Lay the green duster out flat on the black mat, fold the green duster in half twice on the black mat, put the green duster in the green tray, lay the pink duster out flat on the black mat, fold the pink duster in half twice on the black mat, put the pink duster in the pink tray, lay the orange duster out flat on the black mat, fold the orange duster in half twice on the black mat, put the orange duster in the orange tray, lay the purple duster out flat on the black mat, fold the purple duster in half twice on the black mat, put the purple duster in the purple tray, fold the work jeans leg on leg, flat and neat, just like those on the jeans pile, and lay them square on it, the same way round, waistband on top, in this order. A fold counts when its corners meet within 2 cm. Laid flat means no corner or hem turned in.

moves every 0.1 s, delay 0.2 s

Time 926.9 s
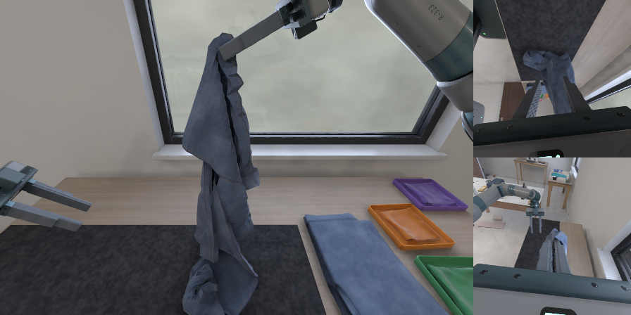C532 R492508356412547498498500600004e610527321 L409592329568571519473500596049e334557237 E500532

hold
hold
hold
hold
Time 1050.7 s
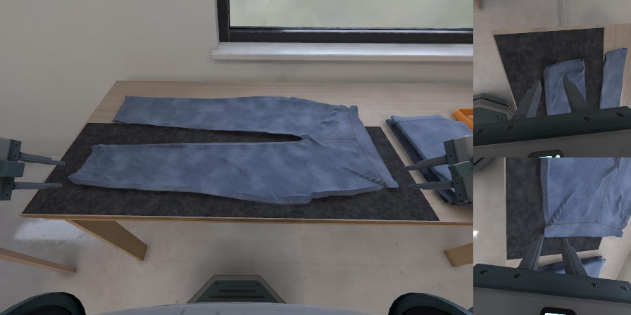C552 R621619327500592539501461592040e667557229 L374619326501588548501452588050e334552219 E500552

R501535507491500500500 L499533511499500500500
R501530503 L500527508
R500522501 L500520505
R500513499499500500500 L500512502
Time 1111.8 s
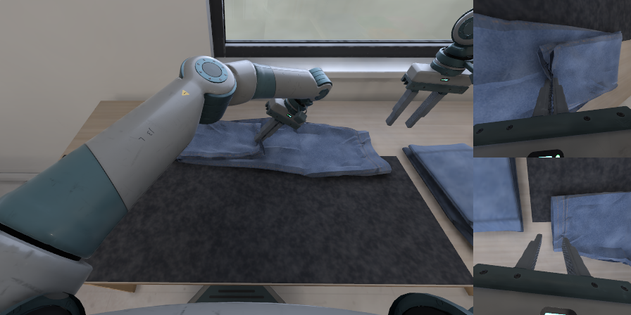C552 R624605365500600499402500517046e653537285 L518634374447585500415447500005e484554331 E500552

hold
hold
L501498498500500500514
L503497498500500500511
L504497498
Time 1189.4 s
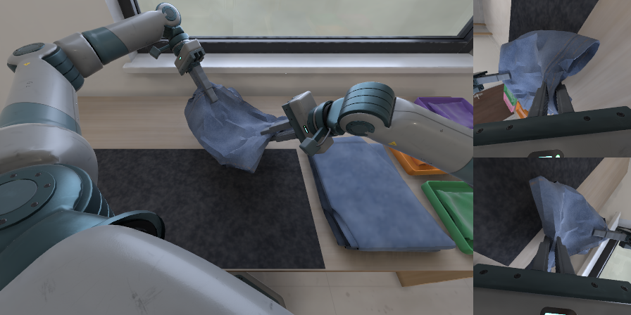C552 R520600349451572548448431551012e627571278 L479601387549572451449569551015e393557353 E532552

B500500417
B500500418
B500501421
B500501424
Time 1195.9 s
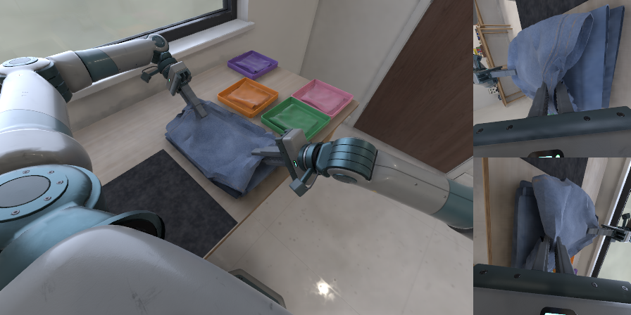C552 R513613342443562554455421543012e628589270 L470614383557562446456579543015e386561349 E532552

hold
R503499500 L501498502
R505500503 L502498504
R507502505 L504499507500500499500
R509503506501500501500 L506500508
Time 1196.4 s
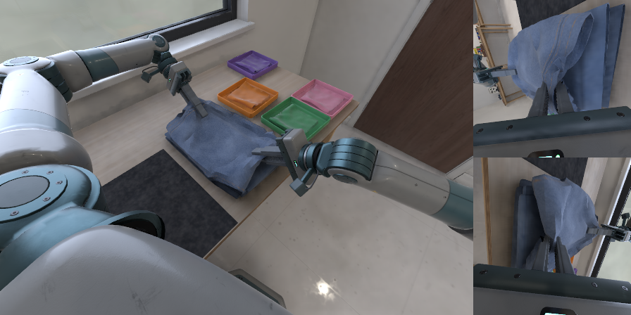C552 R514613342443562554455421542012e628589270 L471614383557562446456579543015e387561349 E532552

R509504507 L507501509499500498500
R509504506502501502500 L507503508499500498500
R508505505502501502500 L505505507498500497500
R508507504502501503500 L504506506
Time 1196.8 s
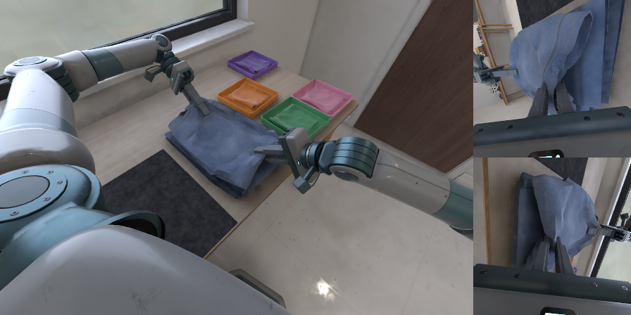C552 R516614345442560554456420541012e629590269 L473615386558560445457580542015e390563351 E532552

R506508502502501503500 L502508506498499497500
R506509500502501502500 L501509505
R505508499 L499509504499499498500
R505507499501501501500 L498507503
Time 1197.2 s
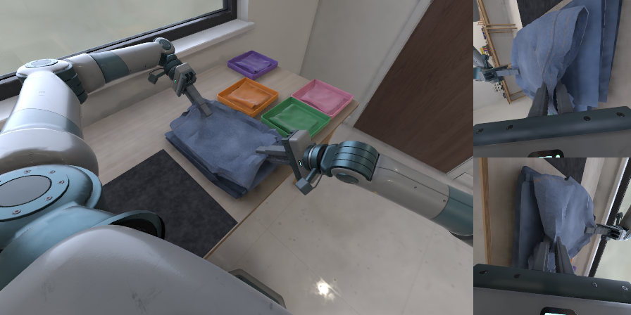C552 R517617346440557556459418539012e630593266 L474617388559557443459582540015e393565353 E532552

hold
L498502502
hold
hold
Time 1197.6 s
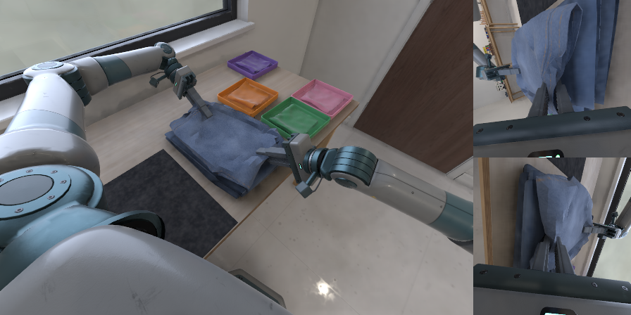C552 R517618346439555557460417538012e630595264 L474619388560556442460583539015e394566353 E532552

hold
R504503498499501499529 L498500502500499501526
hold
R504504498 L499500501
L498505501501500501500
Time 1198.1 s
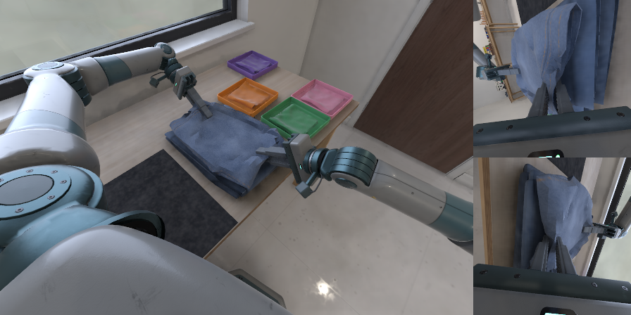C552 R517617347439554557460416537039e631595264 L474618388560555442461584538037e394566354 E532552

hold
hold
hold
hold
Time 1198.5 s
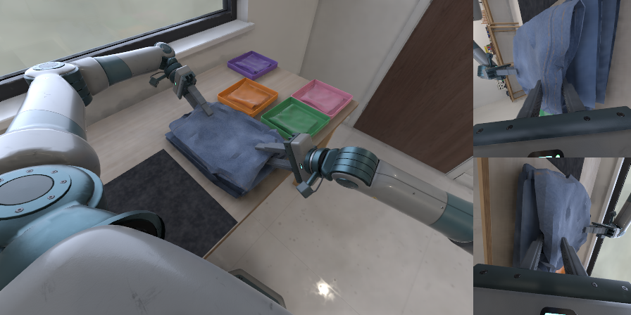C552 R517617347439554558460416537039e631595264 L474618389561555442461584538039e394566354 E532552

R502501499 L499500500
R502496499e502489505 L499496500
R502495499 L499495500
hold
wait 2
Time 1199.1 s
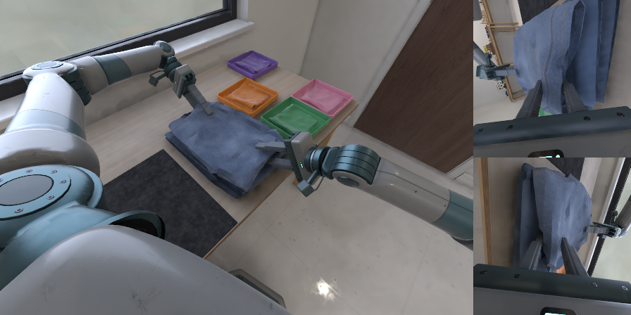C552 R518616346440556557460417539041e631593264 L473618388560556443460583538041e393566353 E532552

hold
hold
R501499497 L499499500
R502500496 L497499502
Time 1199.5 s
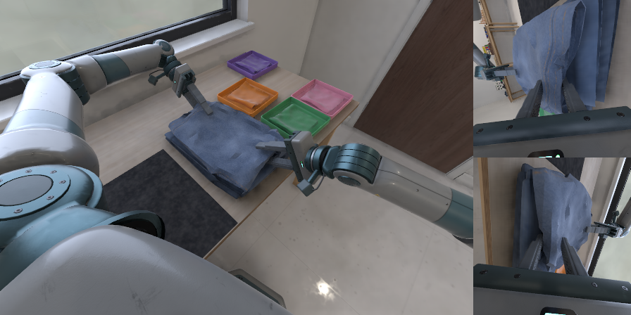C552 R518616346440556557460417539041e631592265 L473617388560556443460583539041e393565353 E532552

R504500495 L495498504
R506500494 L493498506
R507499494 L492497507
R507499493 L491498508
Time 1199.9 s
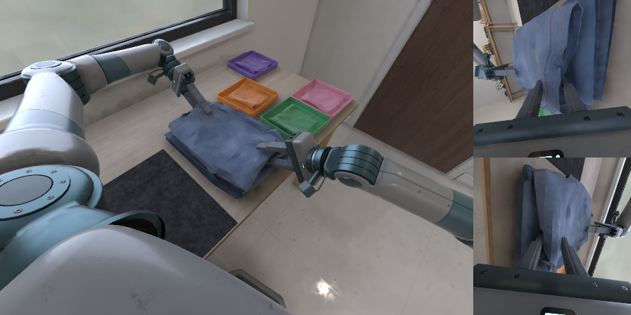C552 R519616345440556557460417539041e632593264 L472617390560556443460583539041e394565353 E532552

R506499493 L491498507
R506499493 L491500508
R506499493 L491500507
R506498493 L492499507
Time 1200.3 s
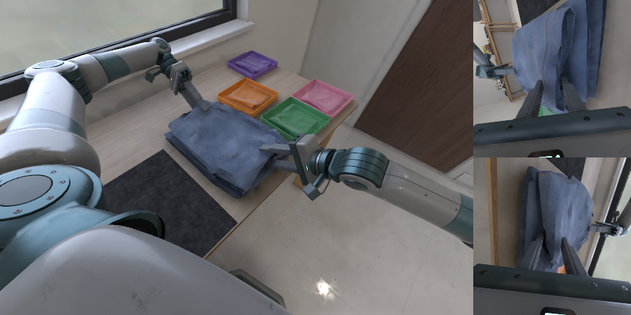C552 R521616343440556557459417539041e634592261 L469617393560556443460583539041e395566354 E532552

R505499494 L494499506
R503499495 L495498504
R502499496 L497499502
hold
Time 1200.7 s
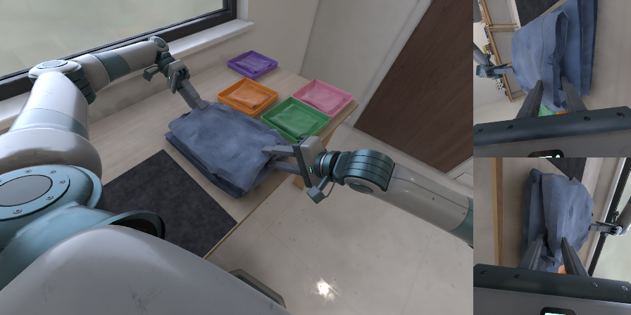C552 R522616342440556557459417539041e635592260 L467617395560556443460583539041e396566355 E532552

hold
hold
R504499495 L496499503501500501500
R508498492499500499500 L492498507501500502500
R512497487498500498500 L487498512502500503500
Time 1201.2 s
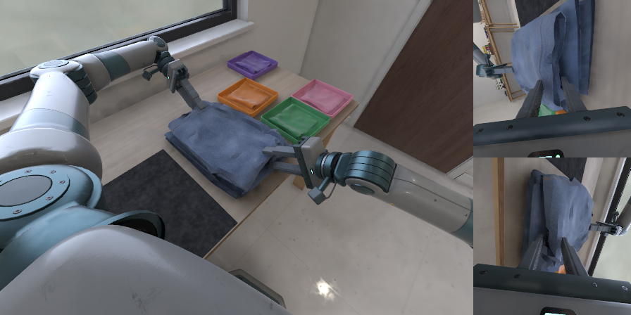C552 R522616341440556557459417539041e636592259 L466617395560556443460583539041e396566355 E532552

R515496485498500497500 L484497515503500503500
R515493484496500496500 L482495517505500505500
R515490485494500494500 L482491516507500506500
R513485488492500492500 L484486514508500508500
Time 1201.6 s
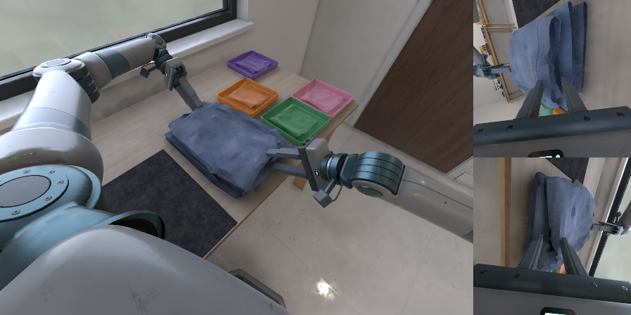C552 R526615338441559556458419541041e639589256 L462617400559559444458581541041e399565356 E532552

R510482490491500491500 L485482512509500509500
R507480493491499491500 L489478508510500510500e494479499
R505479495491499491500 L492477506510500510500
R504480497491500490500 L495476503510500511500
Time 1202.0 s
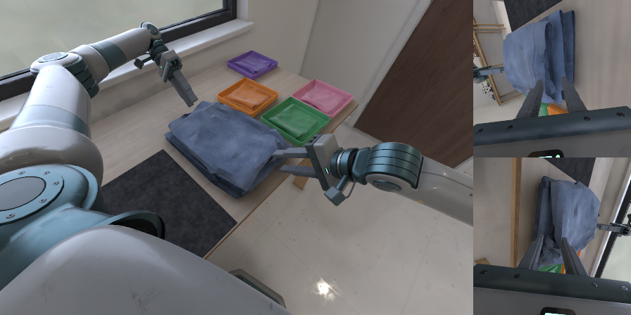C552 R530611335447567551452426547041e640578261 L457613404553568450451573547041e397560356 E532552

R504480499491500490500 L497476502510500511500
R502480500491500490500 L499477500510500511500
R501481500491500490500 L500478498510500510500
R500484500492500492500 L500482497509500508500
